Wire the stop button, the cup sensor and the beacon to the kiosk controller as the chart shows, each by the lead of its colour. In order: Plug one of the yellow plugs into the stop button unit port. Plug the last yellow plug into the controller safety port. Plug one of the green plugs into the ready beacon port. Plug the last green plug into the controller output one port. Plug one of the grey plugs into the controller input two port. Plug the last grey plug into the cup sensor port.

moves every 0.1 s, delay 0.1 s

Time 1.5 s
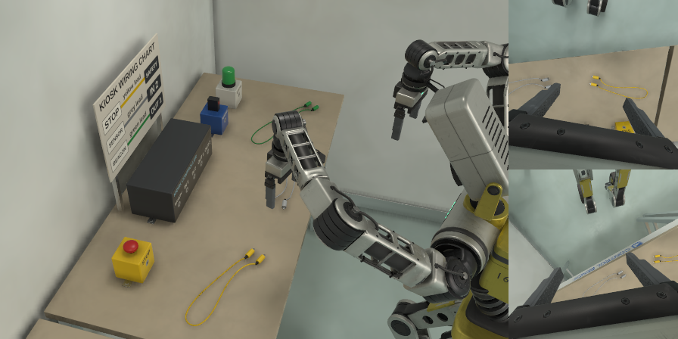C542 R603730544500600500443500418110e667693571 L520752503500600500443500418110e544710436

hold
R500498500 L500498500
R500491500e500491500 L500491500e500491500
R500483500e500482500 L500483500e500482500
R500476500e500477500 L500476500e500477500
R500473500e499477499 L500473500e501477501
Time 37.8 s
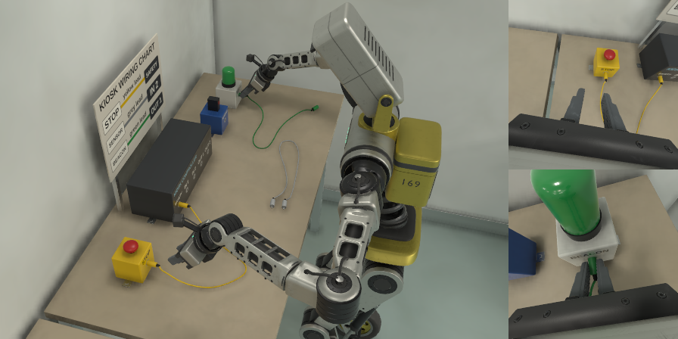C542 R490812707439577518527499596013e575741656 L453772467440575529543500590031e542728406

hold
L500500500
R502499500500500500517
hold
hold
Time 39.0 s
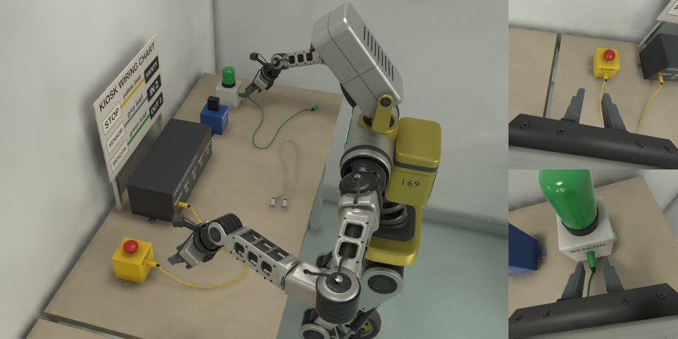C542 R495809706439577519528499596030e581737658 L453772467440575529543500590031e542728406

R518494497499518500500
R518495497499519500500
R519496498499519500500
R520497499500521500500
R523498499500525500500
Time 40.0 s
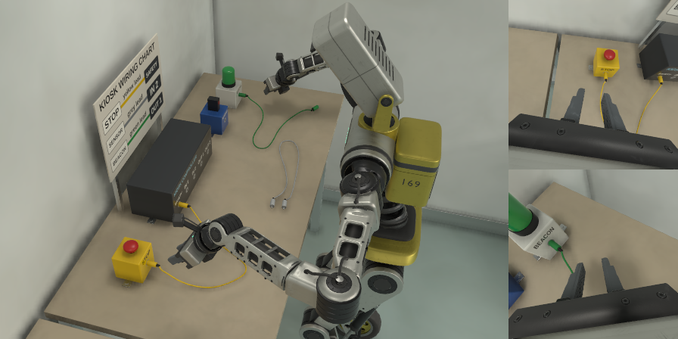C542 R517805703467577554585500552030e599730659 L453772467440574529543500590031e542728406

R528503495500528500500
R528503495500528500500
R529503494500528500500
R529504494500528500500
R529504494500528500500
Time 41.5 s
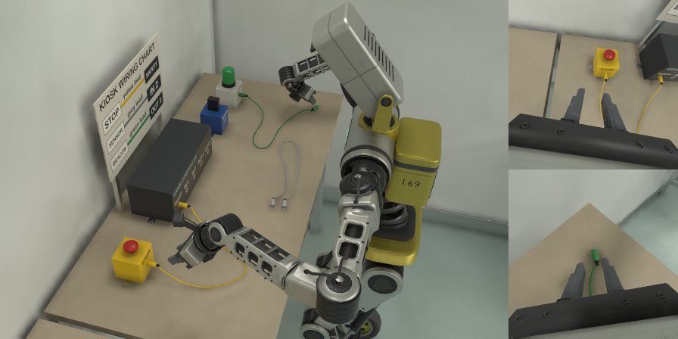C542 R557809694546577545570501428030e594732659 L453772467440575529543500590031e542728406

hold
R502503502
R507509506
R512516509
R513521510500499499500
R511522509
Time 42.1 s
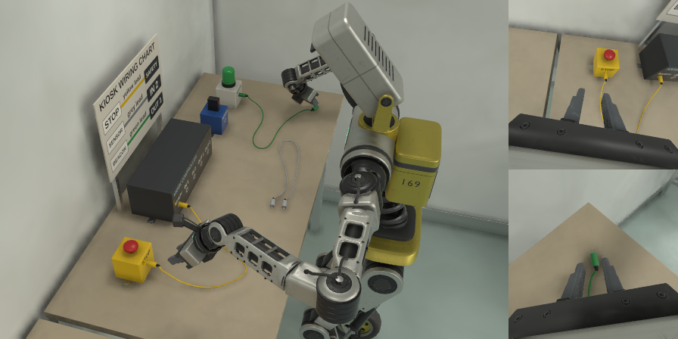C542 R560814697546577545570500428030e595733659 L453772467440575529543500590031e542728406

R507518506500499500500
R503513503
R501508502
R501505501
hold
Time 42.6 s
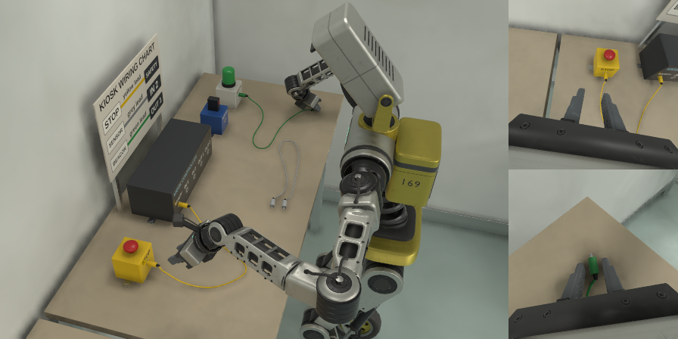C542 R563821699546576546571500429030e593735659 L453772467440575529543500590031e542728406

hold
R500500500500500500470
hold
hold
hold
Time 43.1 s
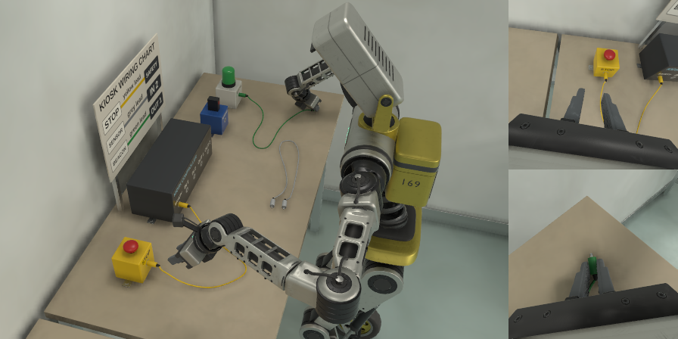C542 R563822699546576546571500429014e593735659 L453772467440575529543500590031e542728406

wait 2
R498487498500498500500
R495475494500495500500
R485471482500488500500
R474474470500480500500
R467482461500476500500
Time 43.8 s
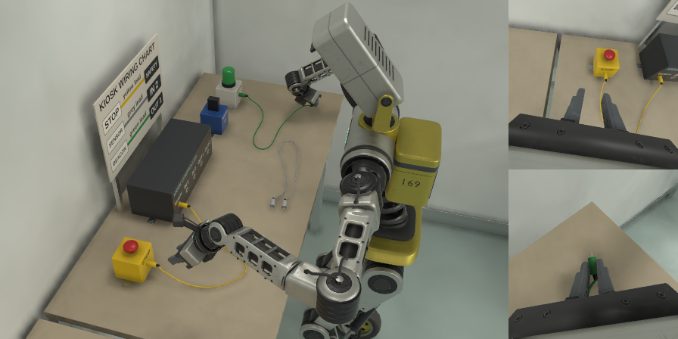C542 R560814696541577549577500436014e598733659 L453772467440574529543500590031e542728406

R465491457500475499500e492497501
R463496455500474500500e483497502
R462498455500474500500
R463498455500475500500
R463499454499475500500
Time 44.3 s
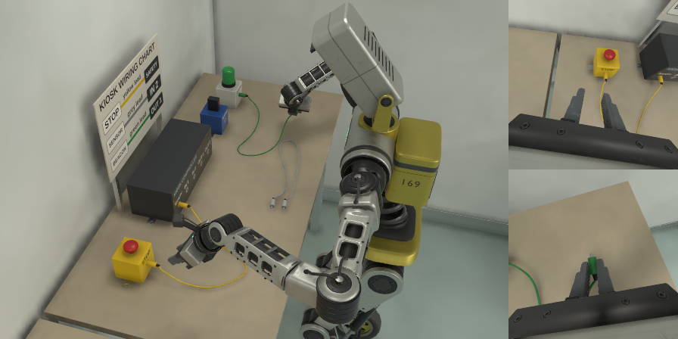C542 R541808673514576563597500478014e593732659 L453772467440575529543500590031e542729406

R463498454499475500500
R463498453500475500500
R463499453500475500500e466500494
R463499453500474500500e465497492
R463498453500474500500
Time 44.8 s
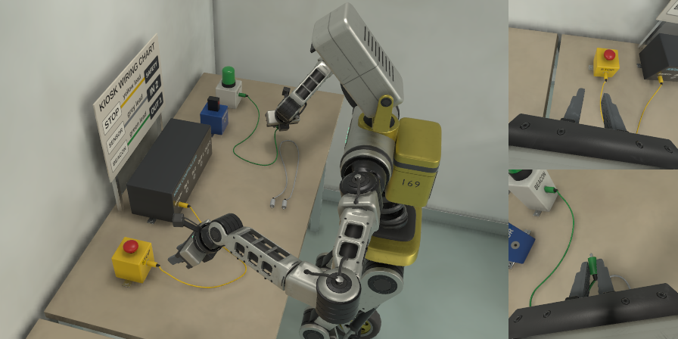C542 R521807649485576563597500524014e577733657 L453772467440575529543500590031e542729406

R463498452499475500500
R464498451499475500500
R464498451499475500500e469498486
R464498451500474500500e469496484
R463498451500474500500e471497483
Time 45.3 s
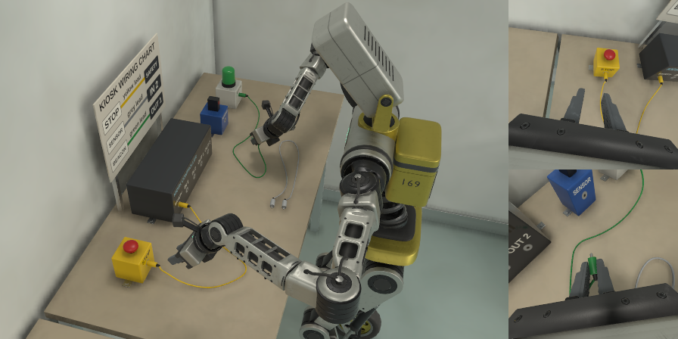C542 R501806623458577549576500565014e559732651 L453772467440575529543500590031e542729406

R461500453499475501500e473498482
R460504457499475501500
R460509467500477500500
R462513478500480500500
R469514490499487500500
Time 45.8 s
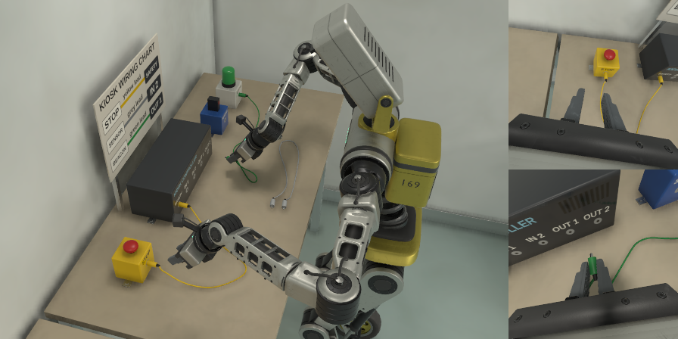C542 R480807600441577526539499592014e545732642 L453772467440575529543500590031e542729406

R478512499499493500500
R489507503
hold
hold
R500500501
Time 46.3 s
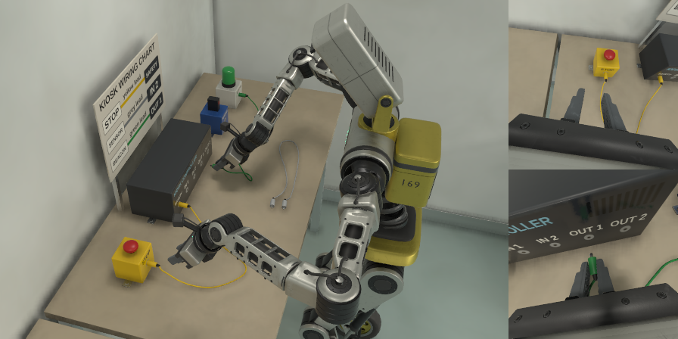C542 R470812598438577517526500596014e542735639 L453772467440575529543500590031e542729406

R498500501
R493501502501501501500e496499496
R487501504e494499494
R485501504e494499494
R486500504
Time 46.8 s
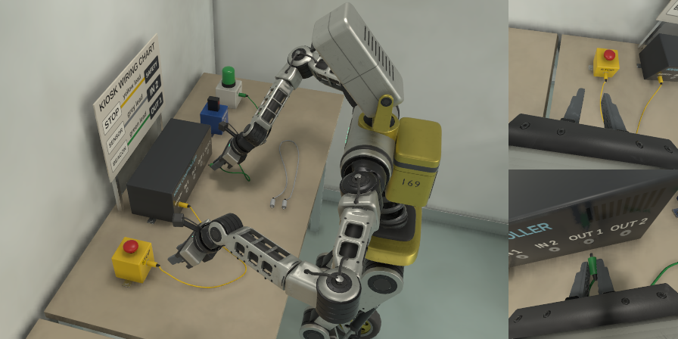C542 R467812599438576518527499596014e541734638 L453772467440574529543500590031e542728406

R489499503
R491499502
R492500502
R492500503
R490500503
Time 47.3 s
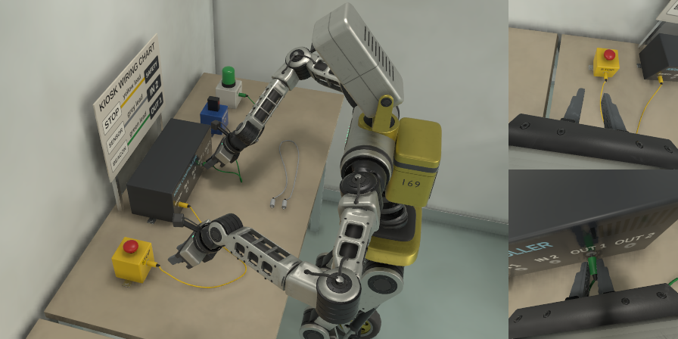C542 R462812600438576518527500596014e539734636 L453772467440574529543500590031e542729406

R488500504
hold
hold
hold
R498500501
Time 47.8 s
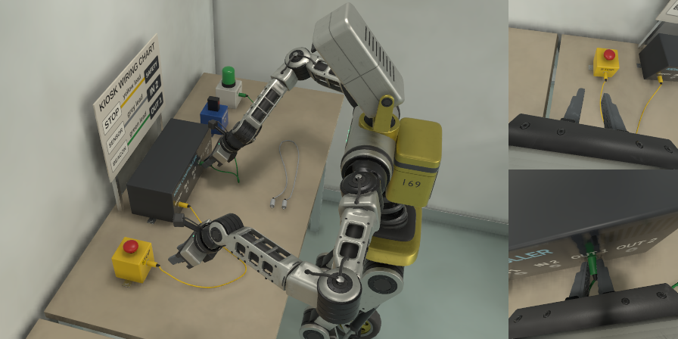C542 R460812601439577518527500596014e538734635 L453772467440574529543500590031e542729406

R501500500
R502500500
hold
hold
R501500499500500500517
